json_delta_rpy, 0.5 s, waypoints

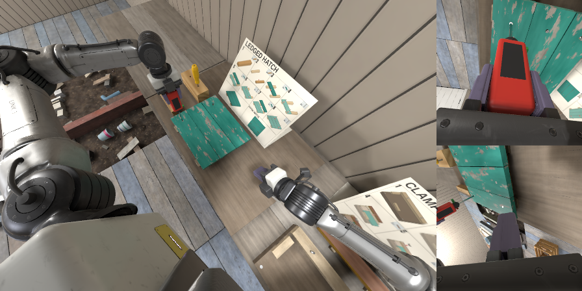R 377 -2 205, 19 68 -71, -19 -68 -71, 0. L 382 433 250, -4 -13 -99, 96 -27 0, 42. Base. Head 41 68. Camera 203 38 708, 28 25 -93, 66 -75 0

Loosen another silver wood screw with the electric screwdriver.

{"right": {"position": {"x": 0.1, "y": 0.1, "z": -0.4}}, "left": {"position": {"x": -0.5, "y": -0.7, "z": -18.7}, "rotation": {"roll": 0.2, "pitch": -0.2, "yaw": 0.1}, "grip": 0.32}, "base": {"forward": 0.1, "left": 0.0, "turn_left": 0.0}}
